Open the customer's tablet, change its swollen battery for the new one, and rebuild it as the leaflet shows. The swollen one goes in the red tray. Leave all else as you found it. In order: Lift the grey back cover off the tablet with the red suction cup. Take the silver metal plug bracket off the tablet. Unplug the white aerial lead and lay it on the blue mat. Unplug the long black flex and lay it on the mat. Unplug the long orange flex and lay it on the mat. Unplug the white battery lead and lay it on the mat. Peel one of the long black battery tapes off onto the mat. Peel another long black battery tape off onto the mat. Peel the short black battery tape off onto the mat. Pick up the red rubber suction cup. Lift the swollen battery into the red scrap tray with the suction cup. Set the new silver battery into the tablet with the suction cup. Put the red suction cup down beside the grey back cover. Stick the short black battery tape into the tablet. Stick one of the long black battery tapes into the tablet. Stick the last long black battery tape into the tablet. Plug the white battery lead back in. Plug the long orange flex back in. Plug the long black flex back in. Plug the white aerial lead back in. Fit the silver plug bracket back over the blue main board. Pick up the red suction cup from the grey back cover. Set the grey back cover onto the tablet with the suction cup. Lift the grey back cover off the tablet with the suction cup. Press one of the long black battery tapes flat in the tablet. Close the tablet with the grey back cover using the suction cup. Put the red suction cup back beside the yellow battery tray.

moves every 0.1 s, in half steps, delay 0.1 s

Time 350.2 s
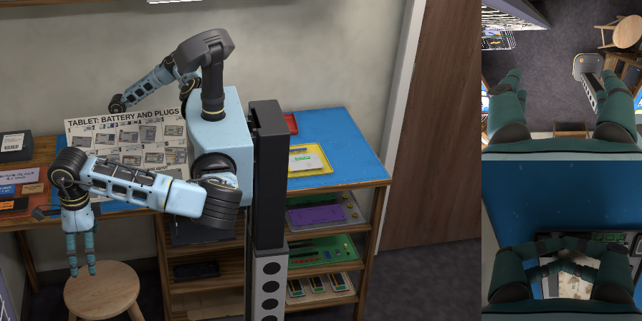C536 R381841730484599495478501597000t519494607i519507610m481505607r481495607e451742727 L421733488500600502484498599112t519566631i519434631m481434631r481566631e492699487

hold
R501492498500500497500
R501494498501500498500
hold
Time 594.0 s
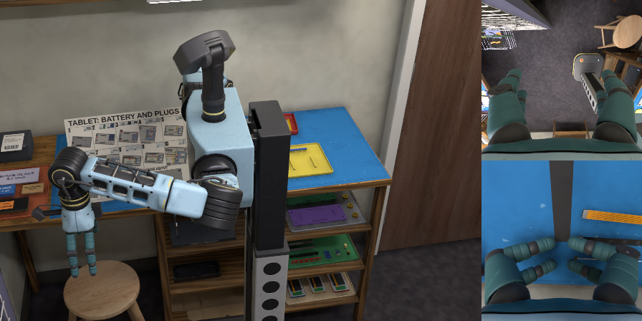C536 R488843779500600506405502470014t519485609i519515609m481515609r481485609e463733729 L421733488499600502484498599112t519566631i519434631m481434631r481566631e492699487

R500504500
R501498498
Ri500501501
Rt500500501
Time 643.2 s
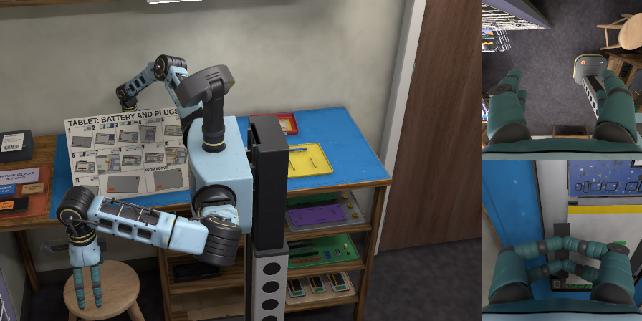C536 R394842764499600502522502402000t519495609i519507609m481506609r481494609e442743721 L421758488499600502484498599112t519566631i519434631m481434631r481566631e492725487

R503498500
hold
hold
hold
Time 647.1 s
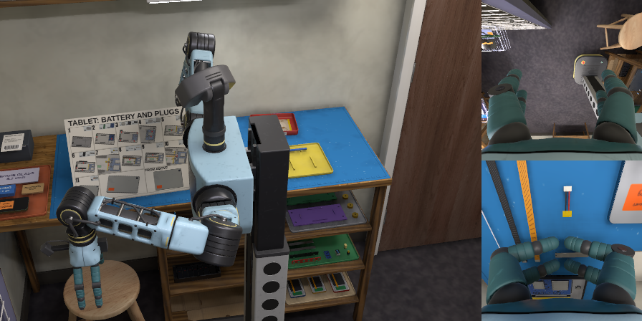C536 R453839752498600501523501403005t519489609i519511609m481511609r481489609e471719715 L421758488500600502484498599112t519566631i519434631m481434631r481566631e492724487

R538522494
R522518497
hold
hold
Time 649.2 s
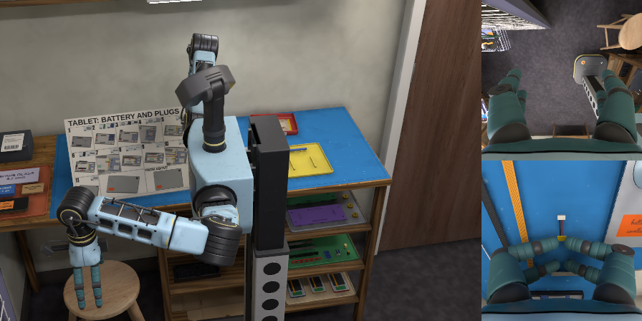C536 R458843752499600501523501403005t519489609i519511609m481511609r481489609e472721717 L421758488499600502484498599112t519566631i519434631m481434631r481566631e492724487

R502504501
R502504501
R500504500
hold
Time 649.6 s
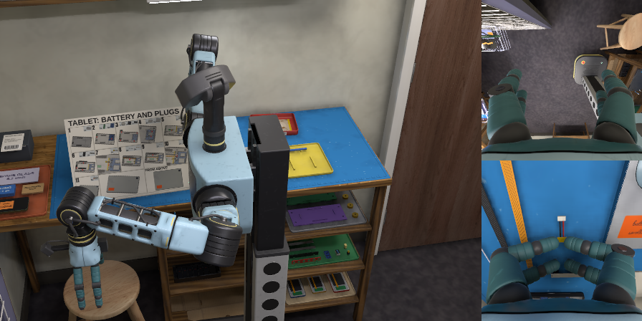C536 R458844752499600501523501403005t519489609i519511609m481511609r481489609e472721717 L421758488499600502484498599112t519566631i519434631m481434631r481566631e492724487

R501504498
hold
R500500500t500500501i500501501
Rr500499501
hold
R503500500t500499501
hold
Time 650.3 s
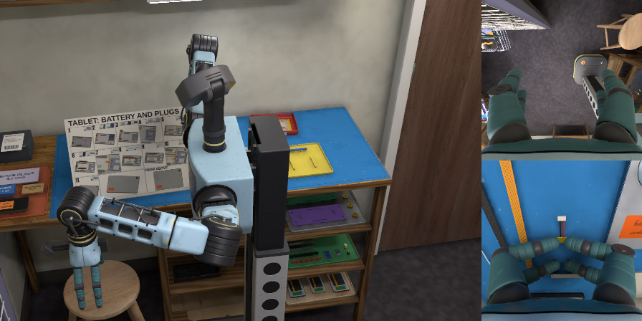C536 R458844752499600501523501403005t519489609i519511609m481511609r481489609e472721717 L421758488499600502484498599112t519566631i519434631m481434631r481566631e492724487

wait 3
Rt500499501
Ri500501501
hold
R500502500
hold
hold
Rt500505500i500495500m500495500r500505500
hold
Rt500505500i500495500r500505500
Rt500501499i500499499m500500499r500501499
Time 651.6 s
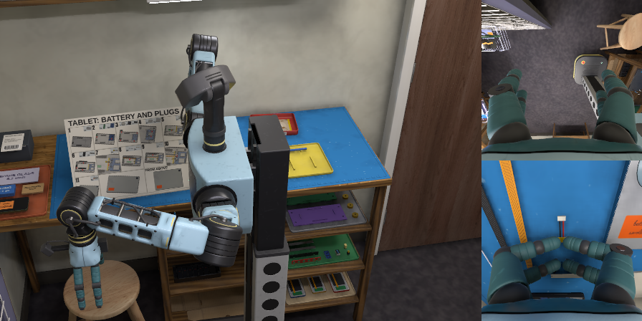C536 R458844752499600501523501403002t519491610i519510610m481507609r481492609e472721717 L421758487499600502484498599112t519566631i519434631m481434631r481566631e492724487

Rt500502497i500496496m500498498r500502497
R503502500t500504496i500494495m500496497r500504496
Rm500496497
hold
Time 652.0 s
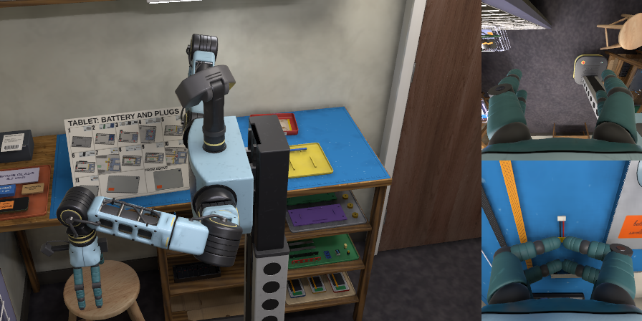C536 R458844752499600501523501403002t519491609i519510609m481506607r481494608e472721717 L421758488499600502484498599112t519566631i519434631m481434631r481566631e492724487

hold
R500500500t500505496i500492494m500495496r500505496
Rt500507495i500490493m500493495r500507495
hold
R500502500
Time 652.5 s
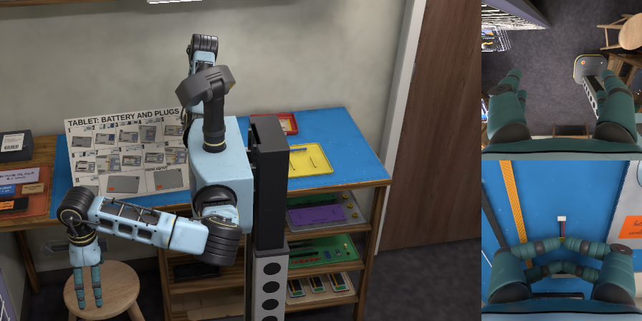C536 R458844752499600501523501403002t519491609i519510609m481505607r481494607e472721717 L421758488499600502484498599112t519566631i519434631m481434631r481566631e492724487

hold
hold
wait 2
R500498500
R501496498
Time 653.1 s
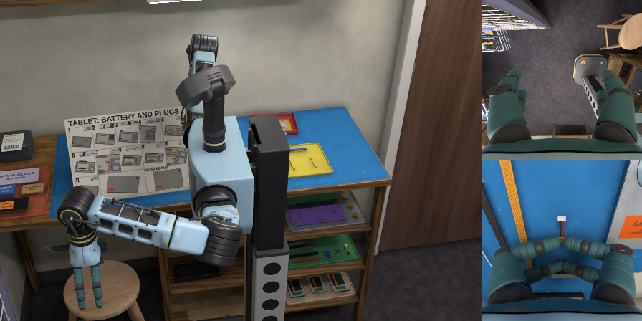C536 R458844752499600501523501403002t519491609i519509609m481505607r481494607e472721717 L421758487499600502484498599112t519566631i519434631m481434631r481566631e492724487

R501492498
R503490500
R503490500
R502490501
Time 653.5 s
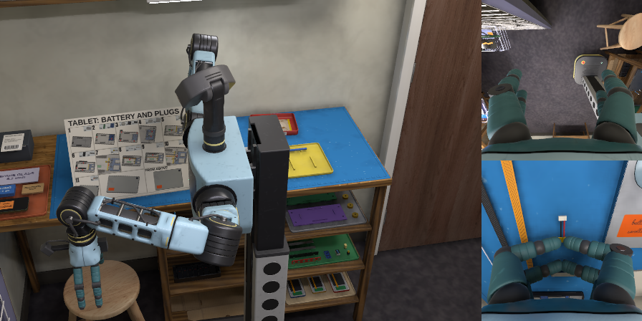C536 R458843752499600501523501403002t519492608i519510610m481505607r481494607e473720716 L421758488499600502484498599112t519566631i519434631m481434631r481566631e492724487

R502490501t500505497i500488491
R500490500
hold
hold
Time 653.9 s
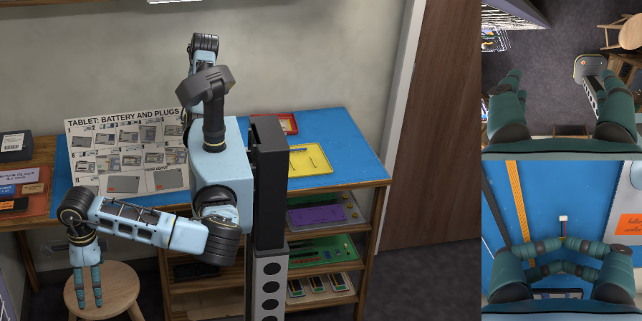C536 R458841752499600501523501403002t519492608i519510611m481505607r481494607e473719716 L421758488499600502484498599112t519566631i519434631m481434631r481566631e492724487

hold
hold
R494494498
R486488499t500504498i500489490m500495496r500506496
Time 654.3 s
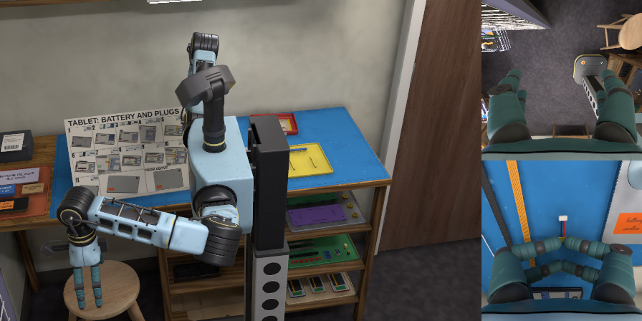C536 R458841752499600501523501403002t519492608i519510611m481505607r481494607e473719716 L421758488499600502484498599112t519566631i519434631m481434631r481566631e492724487

R477484497r500505496
R470482497i500490491m500496497
R464484498
R460486497499500502500
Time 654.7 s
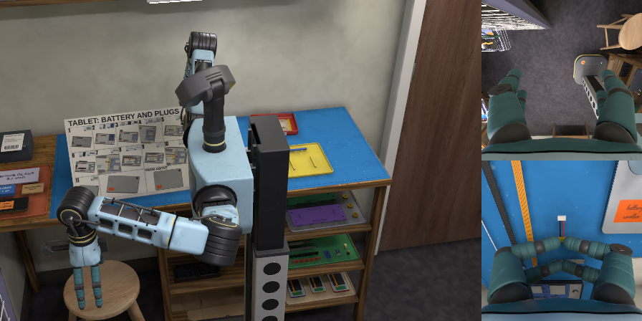C536 R453838752499600501523501403002t519491610i519509609m481506607r481494607e470718714 L421758488499600502484498599112t519566631i519434631m481434631r481566631e492724487

R458492498497500500500
R457496497494500501500i500492494r500505497
R457498497
R455500496494500501500t500506495i500493496
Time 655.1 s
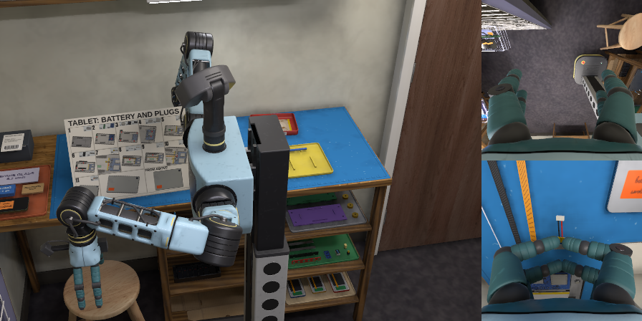C536 R445837751499600499523499403001t519490611i519508607m481506607r481494608e467718715 L421758488499600502484498599112t519566631i519434631m481434631r481566631e492724487

R456500499496500499500i500494497
R457498497496500499500
R456498499496500499500
R457498497494500501500
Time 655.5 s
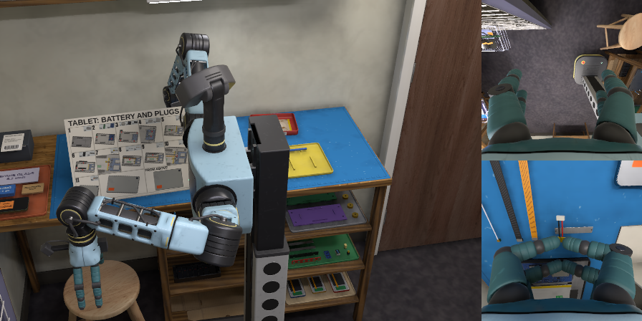C536 R438837751500600496523496403002t519491610i519509608m481506607r481494608e463720715 L421758488499600502484498599112t519566631i519434631m481434631r481566631e492724487

R457500497494500501500
R457500497494500501500
R455500496
R455500496496500499500
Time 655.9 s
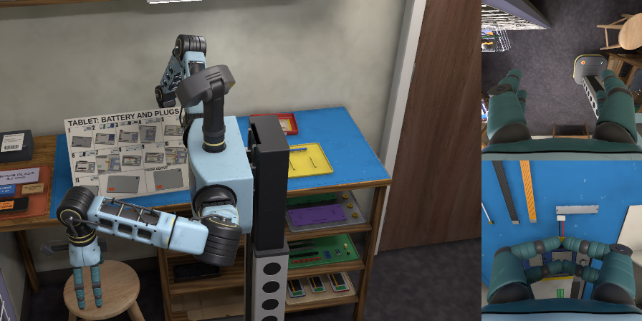C536 R430838751500600493523493403002t519491610i519509609m481506607r481494608e460722717 L421758488499600502484498599112t519566631i519434631m481434631r481566631e492724487

R455498496496500499500
R456498499494500501500
R457500497494500501500
R457500497
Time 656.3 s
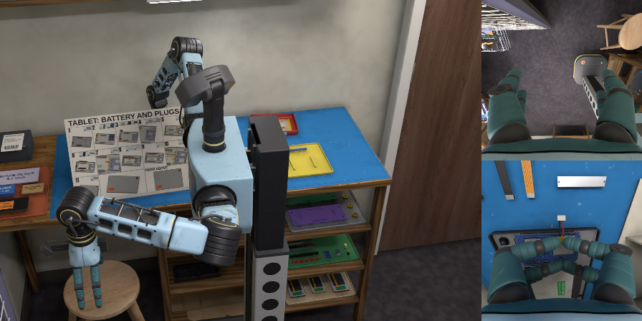C536 R423838750500600490523490403002t519491610i519509609m481506607r481494608e457725718 L421758488499600502484498599112t519566631i519434631m481434631r481566631e492724487

R457500497496500499500
R455500496496500499500
R457500497494500501500
R457502497
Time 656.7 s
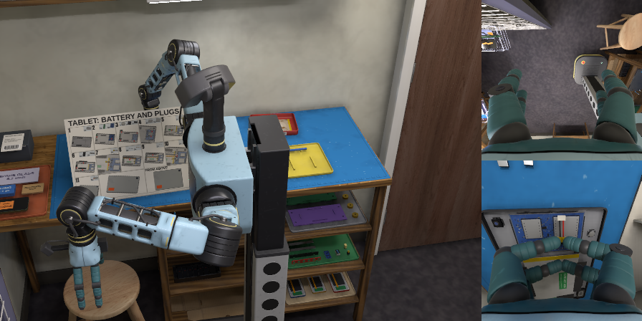C536 R415838750501599487523487403002t519491610i519509609m481506607r481494608e454728719 L421758488499600502484498599112t519566631i519434631m481434631r481566631e492725487

R458504498497500500500
R460508497
R462510496
R468512496
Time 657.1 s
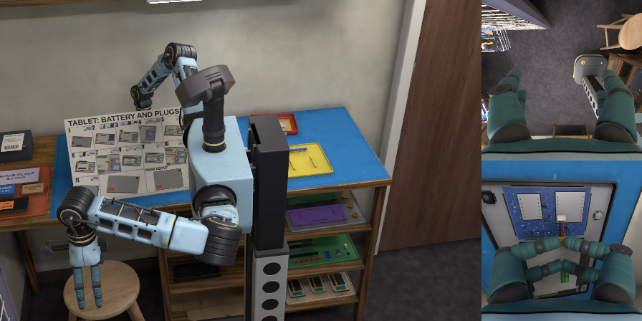C536 R408839749502599486523486404002t519491610i519509609m481506607r481494608e451732720 L421758488499600502484498599112t519566631i519434631m481434631r481566631e492725487

R472512496
R477510497
R486506499
hold
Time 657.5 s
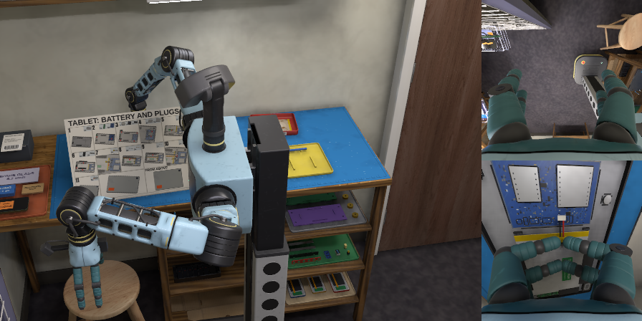C536 R404841749501599486523486404002t519491610i519509609m481506607r481494608e449735721 L421758488499600502484498599112t519566631i519434631m481434631r481566631e492725487

hold
hold
hold
R502498497506500502500
R502498494510500503500
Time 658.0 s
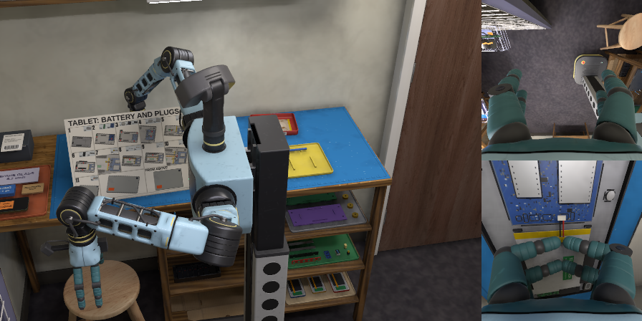C536 R404841749501599487523487404002t519491609i519509609m481506607r481494608e449735721 L421758488499600502484498599112t519566631i519434631m481434631r481566631e492725487

R502498494515502504500
R502500494516502502500
R502500494518500503500
R502500494516500502500
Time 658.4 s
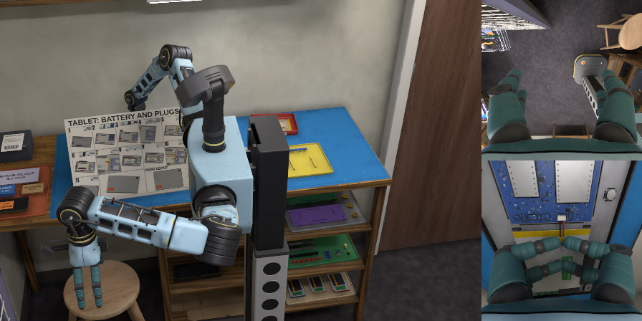C536 R404841748499600497523497403002t519491609i519509610m481506607r481494608e447731718 L421758488499600502484498599112t519566631i519434631m481434631r481566631e492725487

R502498497512500501500
R501498498
hold
hold
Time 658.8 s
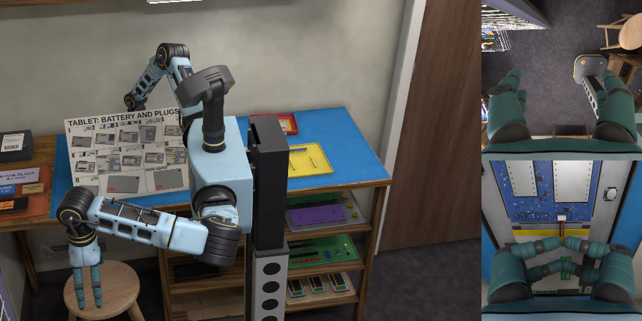C536 R404841748499600501522501403002t519491609i519509610m481506607r481494608e446729717 L421758488499600502484498599112t519566631i519434631m481434631r481566631e492725487

hold
R503500500
hold
R503502500
hold
R502502501
hold
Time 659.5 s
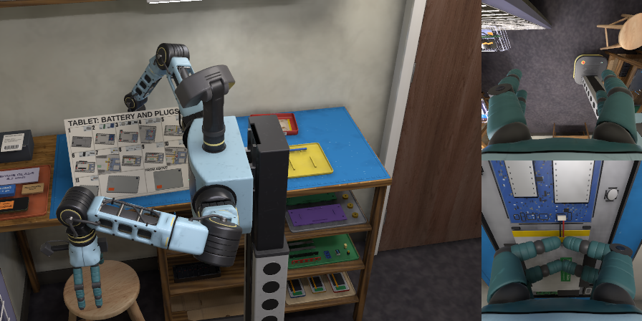C536 R404842748499600501522501403002t519491609i519509610m481506607r481494608e446729717 L421758488499600502484498599112t519566631i519434631m481434631r481566631e492725487

hold
R503500500
R503500500502500501500
hold
hold
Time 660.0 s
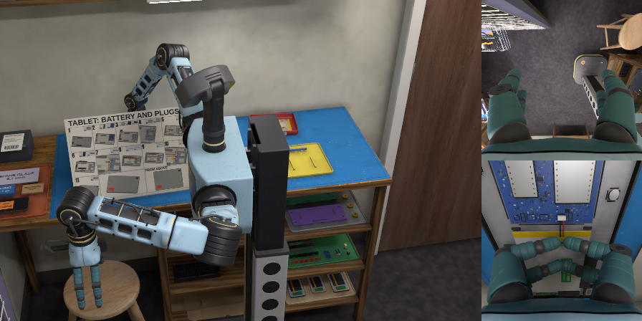C536 R404842748498600501522501403002t519491609i519509610m481506607r481494608e446729717 L421758488499600502484498599112t519566631i519434631m481434631r481566631e492725487

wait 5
R502500501
hold
R502502501
R503502500
hold
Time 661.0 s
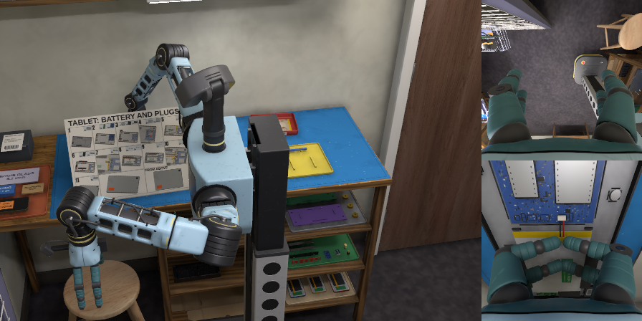C536 R404842748499600501522502403002t519491609i519509609m481506607r481494608e445730717 L421758488499600502484498599112t519566631i519434631m481434631r481566631e492725487

R503498500
hold
hold
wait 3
R501500498
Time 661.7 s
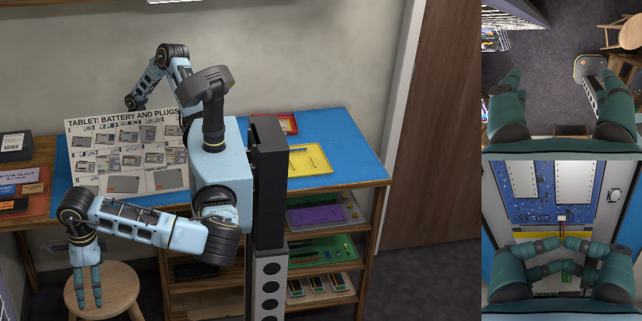C536 R404842748498600501522501403002t519491609i519509610m481506607r481494608e446729717 L421758488499600502484498599112t519566631i519434631m481434631r481566631e492725487

hold
hold
R500498500
hold
hold
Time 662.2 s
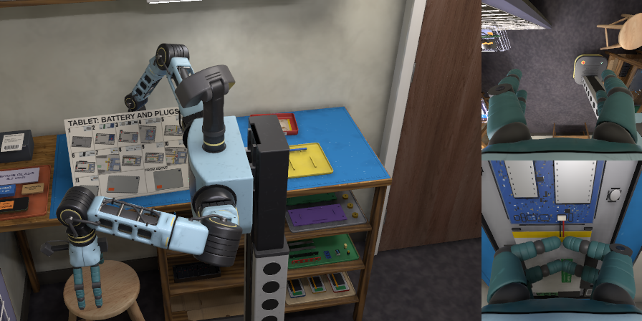C536 R404842748499600501522501403002t519491609i519509610m481506607r481494608e445729717 L421758488499600502484498599112t519566631i519434631m481434631r481566631e492725487

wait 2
R501500498
hold
R501502498
hold
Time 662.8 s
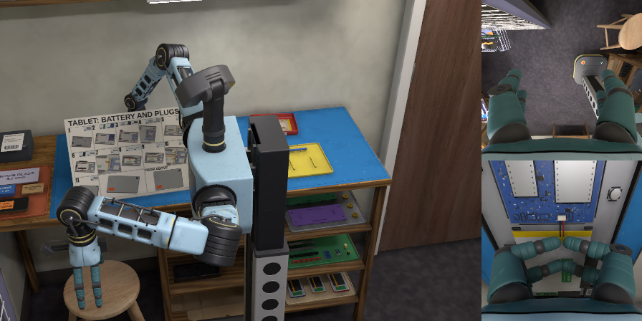C536 R404842748499600501522502403002t519491609i519509609m481506607r481494608e445730717 L421758488499600502484498599112t519566631i519434631m481434631r481566631e492725487

hold
hold
hold
hold
hold
R503500500
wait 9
Rt500503498i500496497m500498498r500502498
Rt500499500i500500499m500499500r500499500
Rt500498500i500502500m500502500r500498500
Rt500496500i500504500m500503500r500497500
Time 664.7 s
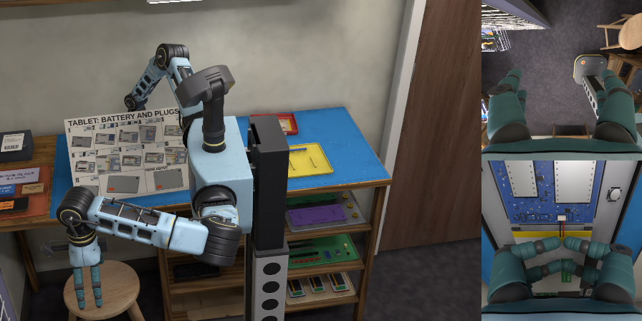C536 R404842748499600501522501403003t519491609i519510609m481507608r481493608e445730717 L421758488499600502484498599112t519566631i519434631m481434631r481566631e492725487

hold
hold
Rm500501500
hold
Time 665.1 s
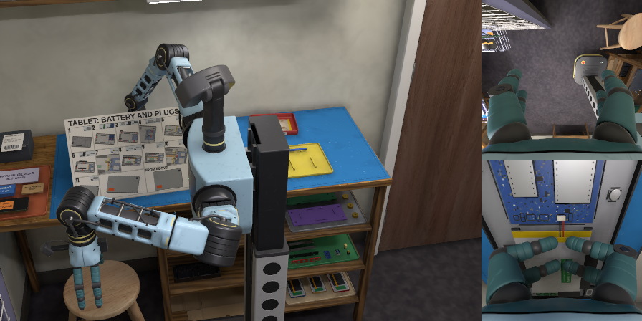C536 R404842748499600501522502403009t519487609i519513609m481509607r481491608e445730717 L421758488499600502484498599112t519566631i519434631m481434631r481566631e492725487

hold
hold
Rt500499501i500501501
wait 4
R503496500
R503494500i500500501
R503490500
R503490500t500501500i500499500m500502501r500498501
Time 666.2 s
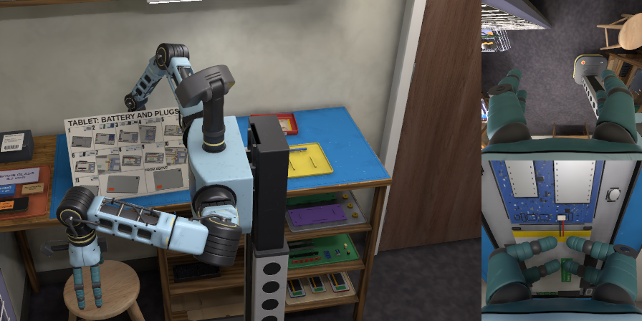C536 R404841748498600501522502403010t519487610i519513610m481509607r481491608e446729716 L421758488500600502484498599112t519566631i519434631m481434631r481566631e492725487

R501488498t500501499i500499499
R501490498i500499499r500498501
hold
Rm500501501
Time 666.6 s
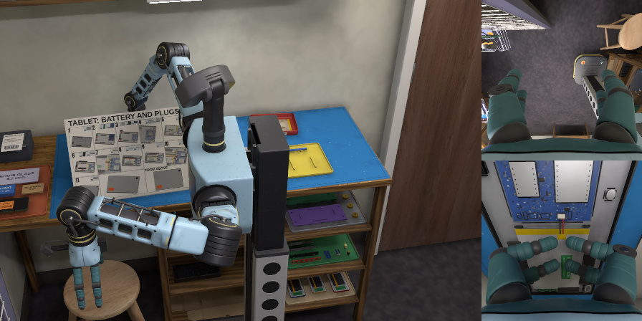C536 R404840748498600501522502403008t519488609i519513609m481511608r481489609e446728716 L421758488499600502484498599112t519566631i519434631m481434631r481566631e492725487

Rr500499500
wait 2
R512498501499500502500t500505500i500495500m500495500r500505500
R520498503499500504500r500505500
R528498504498500506500t500505500i500495500m500495500r500505500
R531500506500500507500t500505500i500495500m500495500r500505500
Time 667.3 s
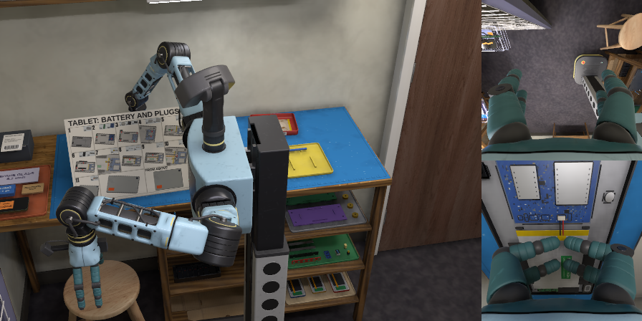C536 R405840748497600501522501403000t519492609i519509609m481508609r481492609e448727717 L421758488500600502484498599112t519566631i519434631m481434631r481566631e492725487

R531500506500500507500t500501499i500498498m500498499r500502499
R529500505500500507500t500502498i500496497m500496497r500504497
R522498504t500502498i500496497m500496497r500504497
hold
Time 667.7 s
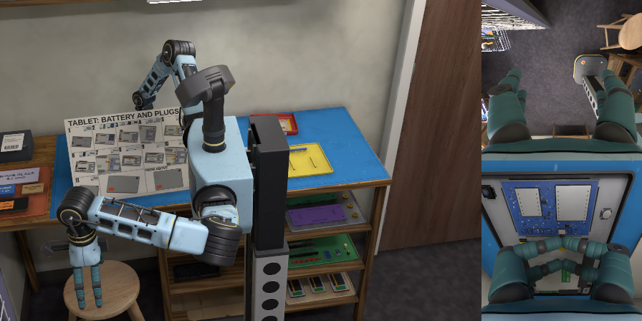C536 R410840749493600500522502403000t519494608i519507609m481506609r481494609e452726717 L421758488500600502484498599112t519566631i519434631m481434631r481566631e492725487

hold
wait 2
R501500498
R501502498
hold
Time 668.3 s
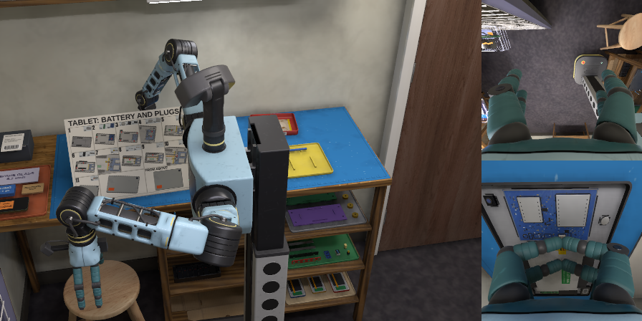C536 R411840750493600500522502403000t519494608i519506609m481506609r481494609e453726717 L421758488500600502484498599112t519566631i519434631m481434631r481566631e492725487

R502504501
hold
R502504501
hold
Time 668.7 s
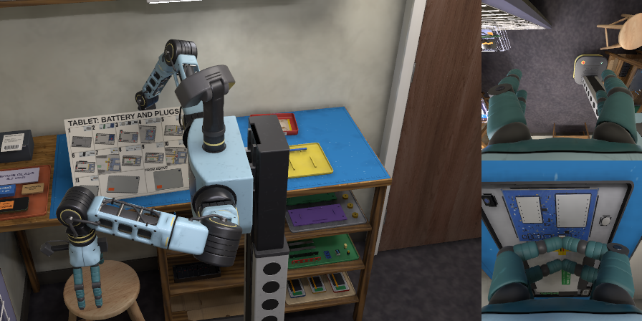C536 R411840750493600500522502403000t519494608i519506609m481506609r481494609e452727718 L421758488499600502484498599112t519566631i519434631m481434631r481566631e492725487

R503502500
R503502500
R503504500
hold
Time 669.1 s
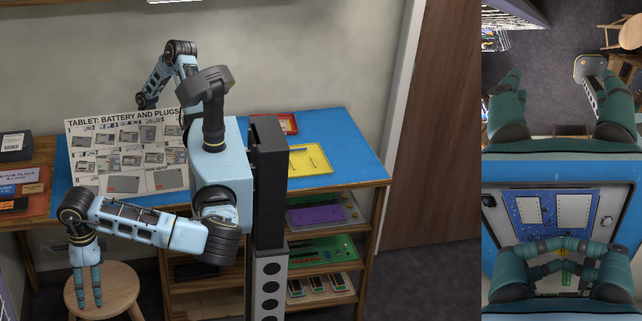C536 R411841750493600500522502403000t519494608i519506609m481506609r481494609e452727718 L421758488499600502484498599112t519566631i519434631m481434631r481566631e492725487

R501502498
R501502498
hold
hold
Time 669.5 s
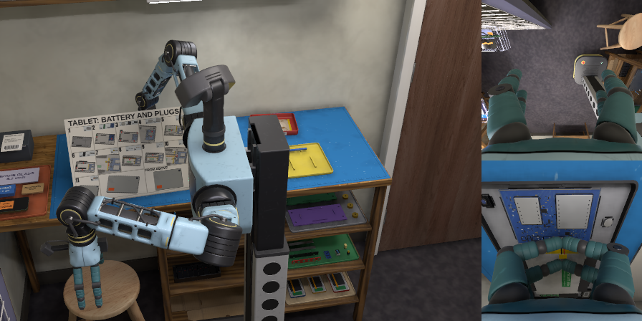C536 R411842750493600500522502403000t519494608i519506609m481506609r481494609e452727718 L421758488499600502484498599112t519566631i519434631m481434631r481566631e492725487

R503498500
hold
hold
hold
